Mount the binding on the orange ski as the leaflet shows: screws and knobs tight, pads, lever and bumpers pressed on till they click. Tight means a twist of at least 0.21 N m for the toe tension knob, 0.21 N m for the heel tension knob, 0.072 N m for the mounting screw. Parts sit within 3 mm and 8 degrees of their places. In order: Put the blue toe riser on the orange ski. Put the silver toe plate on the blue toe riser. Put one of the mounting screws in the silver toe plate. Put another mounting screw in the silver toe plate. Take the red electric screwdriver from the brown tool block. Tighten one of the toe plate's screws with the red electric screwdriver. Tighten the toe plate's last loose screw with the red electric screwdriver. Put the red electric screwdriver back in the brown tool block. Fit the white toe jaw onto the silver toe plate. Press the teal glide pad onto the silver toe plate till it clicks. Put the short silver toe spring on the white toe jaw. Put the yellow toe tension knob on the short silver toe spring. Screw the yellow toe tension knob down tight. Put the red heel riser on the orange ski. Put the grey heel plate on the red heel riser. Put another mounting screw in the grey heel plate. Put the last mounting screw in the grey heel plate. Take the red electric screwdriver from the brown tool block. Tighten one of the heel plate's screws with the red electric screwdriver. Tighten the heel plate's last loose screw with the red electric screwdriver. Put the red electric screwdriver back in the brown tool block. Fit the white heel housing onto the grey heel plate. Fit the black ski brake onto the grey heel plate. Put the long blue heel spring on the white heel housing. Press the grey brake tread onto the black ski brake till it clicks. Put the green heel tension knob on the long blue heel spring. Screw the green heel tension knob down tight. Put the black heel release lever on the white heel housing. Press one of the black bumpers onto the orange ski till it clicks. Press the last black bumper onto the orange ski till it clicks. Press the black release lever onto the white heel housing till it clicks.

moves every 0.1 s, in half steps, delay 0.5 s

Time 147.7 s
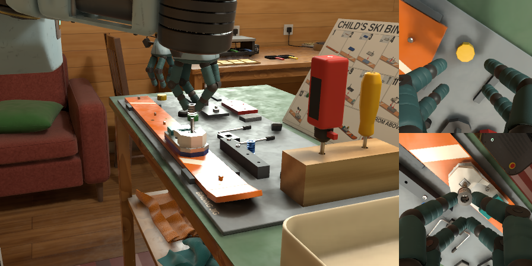C518 R499550459500600500409500542012t518485630i519513631m481507631r481496631e498502389 L475563581500600501565500576043t519530631i519470631m481470631r481530631e398497597

hold
hold
hold
hold
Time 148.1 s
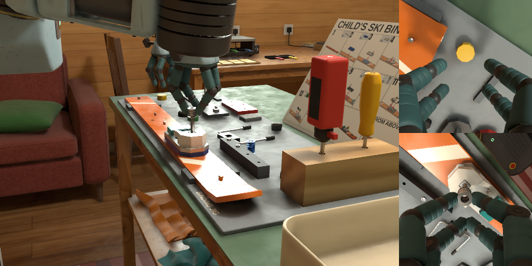C518 R499552459500600500409500542012t518485630i519513631m481507631r481496631e497503389 L475563581500600501565500576043t519530631i519470631m481470631r481530631e398497597

R499516504
R499530504
R499536504
R497534503
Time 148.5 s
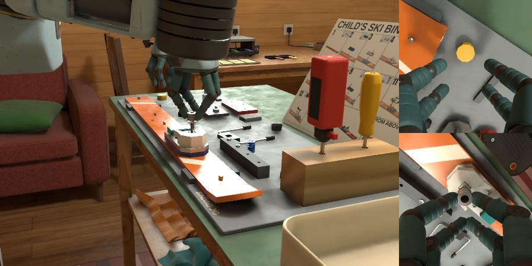C518 R499554459500600500409500542012t518485630i519513631m481507631r481496631e497504389 L475563581500600501565500576043t519530631i519470631m481470631r481530631e398497597

hold
R497514503
hold
hold
hold
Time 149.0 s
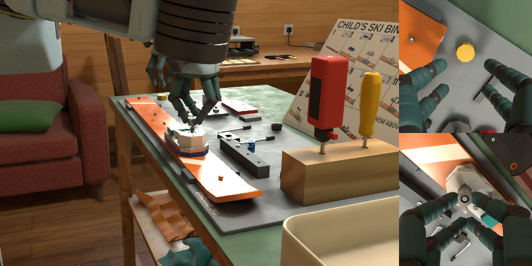C518 R499557459500600500409500542012t518485630i519513631m481507631r481496631e497505389 L475563581500600501565500576043t519530631i519470631m481470631r481530631e398497597

R497502503t500505498i500492497m500493496r500508496 L499518502
Rt500499500i500499500m500501500r500501500 L499534504
Rt500498500i500502500m500502500r500498500 L499550504
R499502504t500496500i500504500m500504500r500495500 L497556503e532506497
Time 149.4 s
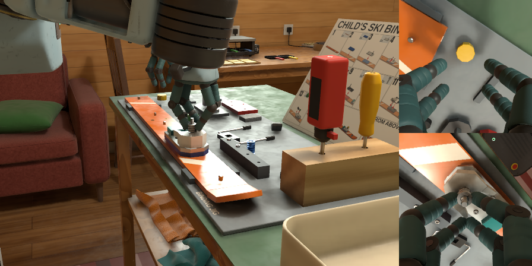C518 R499560459500600500409500542012t518485630i519513631m481507631r481496631e497506388 L475563581500600501565500576043t519530631i519470631m481470631r481530631e398497597

Rt500491500i500509500m500513500r500485500 L498552501
R499498504t500491500i500509499r500485500 L498544501t500495500i500505500m500505500r500495500
R497480503t500496500i500506500
R497460503t500501500i500502500m500505500 L499518502t500495500m500505500
